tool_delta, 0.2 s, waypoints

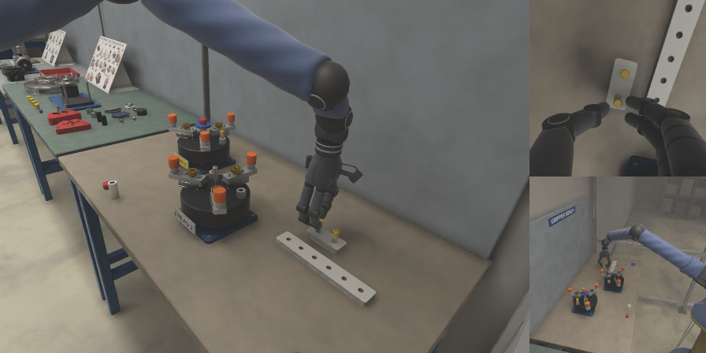R 158 478 675, 0 100 1, -62 1 -79, 24, tips 0 -24 176, 15 22 178, -15 23 178. Base. Camera 540, 2 48 88, 100 -5 0

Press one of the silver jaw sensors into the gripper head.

R500500510500500499493t500504500i500495500m500496500 B500500500
